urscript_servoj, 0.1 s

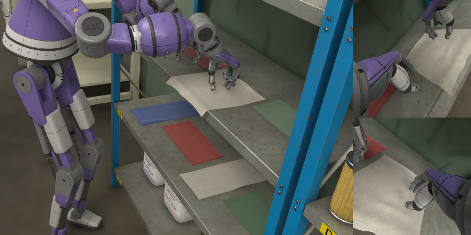R joints 69 23 -52 69 61 -63 -13, 595 -74 986, 0 -1 -100, 72 70 -1, 35, tips 15 22 124, 23 72 125, 6 71 125, -10 40 66. L joints 41 9 -41 113 -5 -110 55, 448 47 998, -1 0 -100, -95 -31 1, 35, tips 15 -22 124, 24 -72 125, 6 -72 125, -10 -40 66. Torso joints 525. Camera 773 -1228 1549, -22 83 -51, 95 31 9
servoj([1.1956, 0.4003, -0.9111, 1.2003, 1.0647, -1.0972, -0.2221]) # right
rq_move(161) # right
set_thumb([0.015, 0.022, 0.124]) # right
set_index([0.023, 0.072, 0.125]) # right
set_middle([0.006, 0.071, 0.125]) # right
set_ring([-0.010, 0.040, 0.066]) # right
servoj([0.7185, 0.1586, -0.7214, 1.9653, -0.0815, -1.9192, 0.9610]) # left
rq_move(161) # left
set_thumb([0.015, -0.022, 0.124]) # left
set_index([0.024, -0.072, 0.125]) # left
set_middle([0.006, -0.072, 0.125]) # left
set_ring([-0.010, -0.040, 0.066]) # left
set_torso([0.525])

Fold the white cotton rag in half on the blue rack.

servoj([1.2065, 0.3875, -0.9072, 1.1543, 1.0780, -1.0899, -0.2556]) # right
rq_move(162) # right
set_thumb([0.015, 0.021, 0.124]) # right
set_index([0.023, 0.072, 0.126]) # right
set_middle([0.006, 0.072, 0.125]) # right
set_ring([-0.010, 0.041, 0.066]) # right
servoj([0.7310, 0.1285, -0.7239, 1.9124, -0.1175, -1.9259, 0.9998]) # left
rq_move(162) # left
set_thumb([0.015, -0.021, 0.124]) # left
set_ring([-0.010, -0.041, 0.066]) # left
